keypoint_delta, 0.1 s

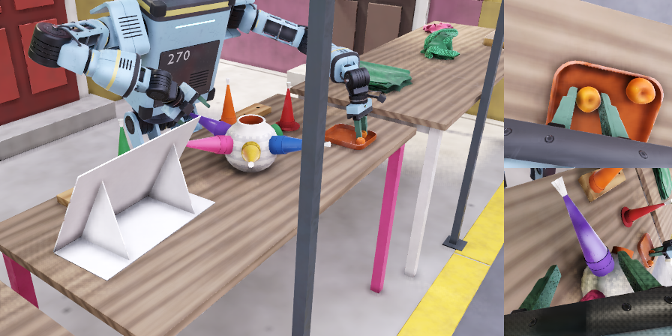R -176 630 1575, 45 69 57, 64 -69 34, 84. L 408 774 1763, 16 98 -11, -61 1 -79, 32. Base. Camera 797, 0 46 89, 100 0 0

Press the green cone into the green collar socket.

R468490492505492513518494482 L499487500502501504497501497 B500500500
